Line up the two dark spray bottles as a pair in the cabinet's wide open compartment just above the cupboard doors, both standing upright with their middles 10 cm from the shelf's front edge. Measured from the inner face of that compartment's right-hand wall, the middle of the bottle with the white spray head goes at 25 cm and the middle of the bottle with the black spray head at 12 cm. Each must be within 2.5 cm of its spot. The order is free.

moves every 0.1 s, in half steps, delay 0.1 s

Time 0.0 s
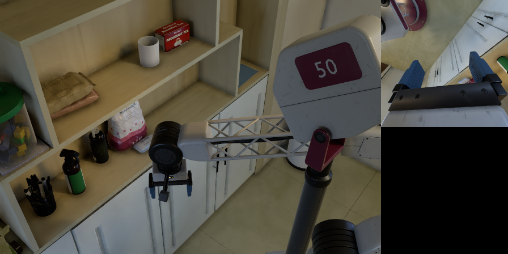C541 R483732446500600500400500493094e637662426

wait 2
Re503518500
Re503528500
Re503528500
Re503526500
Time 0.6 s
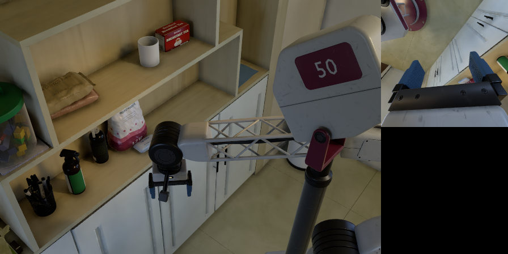C541 R483732445500600500400500493094e637665426

R499502501501498501500
R495504506506494500500
R488510510513486498500
R476516516523476499500
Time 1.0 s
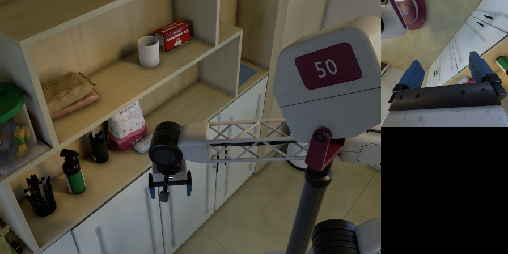C541 R482732446500600502400500491094e637668426

R467522524528468499500
R463524528533462500500
R461526530535460500500
R458526530537458499500e476522505
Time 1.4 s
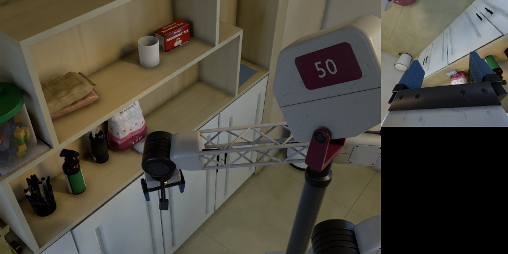C541 R475737451497597524406505466094e630668427

R458526530537456496500e479540505
R460524528535456495500e483546503
R461524527534456493500e483534503
R461522527535458492500e479506502
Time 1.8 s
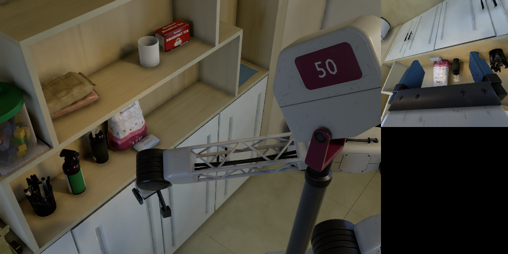C541 R466742458489588546422520441094e626676428

R460524525534458490500e476494502
R461522524532456489500e476486502
R461522524534456488500e475480501
R461522524533458485500e469478501
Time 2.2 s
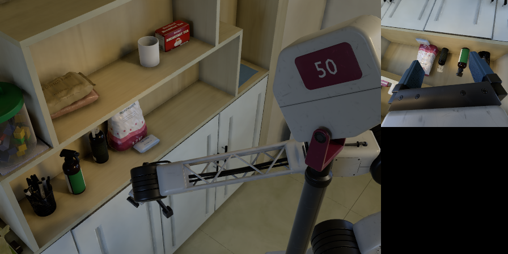C541 R459747462480578559442539428094e621674428

R461524524533458482500e466478501
R462524522533460479500e466484501
R462522522532462478500e463484501
R462522522533462476500
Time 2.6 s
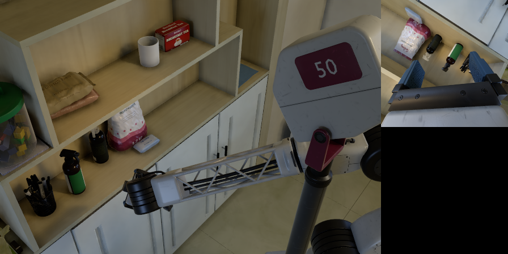C541 R449752468468564570476566429094e612669429

R464520521535464475500
R464522521533466473500
R464522521535468472500
R465522522535470472500
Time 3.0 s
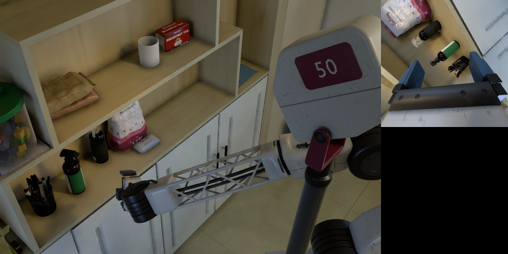C541 R442756472461554574504582442094e606669429

R465522522536470471500
R465520522536472471500
R464522521539474470500e463520504
R464522521539474470500e473542502
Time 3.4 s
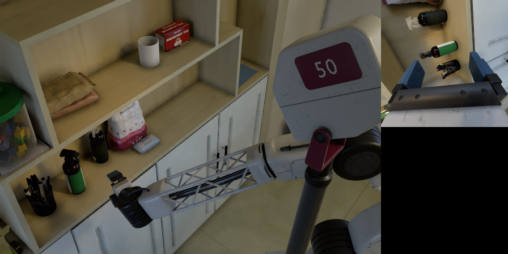C541 R434761477455543578534589470094e597670430

R465522519539476470500e477550504
R465520519539478470500e477548504
R465522519542478470500e470538505
R465520519542478470500e469532507
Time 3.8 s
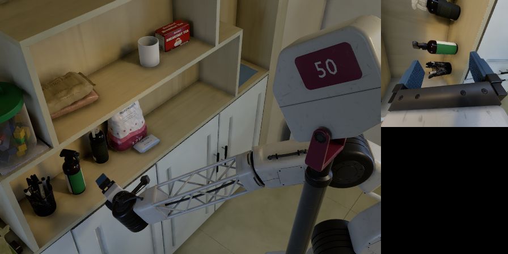C541 R427765481449531580556583503094e591679430

R465520519542480470500e466526507
R462520520542480470500e456508508
R464524518543480472500e441484510
R464522518542480473500e434472515
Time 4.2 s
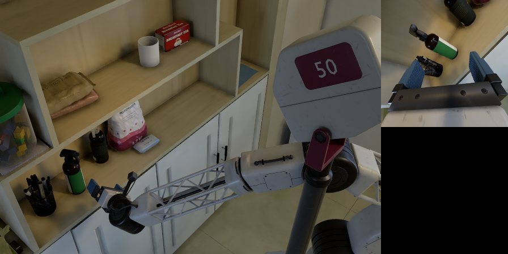C541 R418770486441517579571558540094e579682432

R464522521543478472500e430470516
R462522520543478472500e431474518
R464522518542480473500e443492517
R467522518539482476500
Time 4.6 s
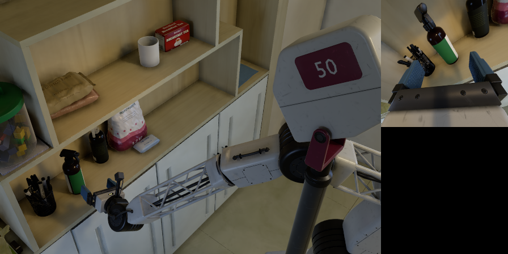C541 R411774490433507574572530563094e568677435

R471518514533484479500
R479512508522488485500
R490506505513494493500
hold
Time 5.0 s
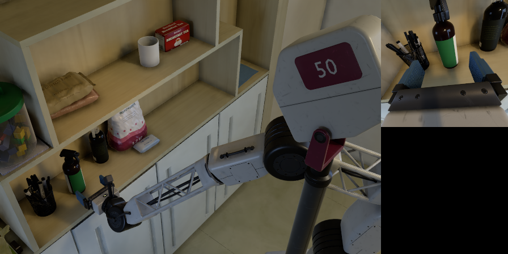C541 R404778493425501566566501575094e561679438

R499502501
hold
R500500500
R497498503
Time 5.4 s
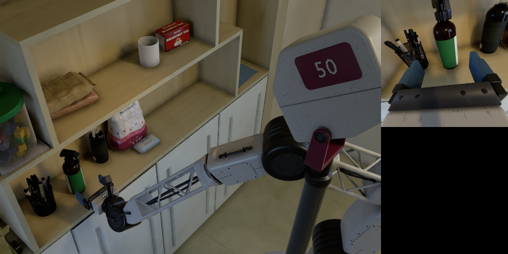C541 R404779493425500566566500575094e560680438

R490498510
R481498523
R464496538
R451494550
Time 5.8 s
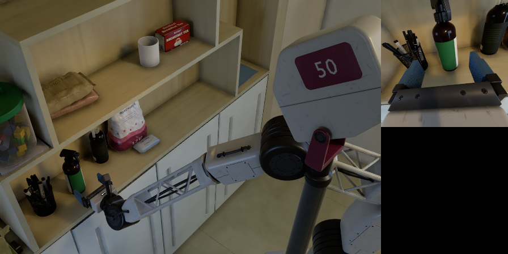C541 R402778496425500566566500575094e559680439

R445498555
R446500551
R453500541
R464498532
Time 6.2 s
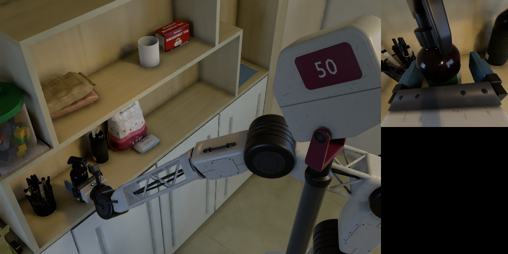C541 R390778506425500566566500575094e549683444

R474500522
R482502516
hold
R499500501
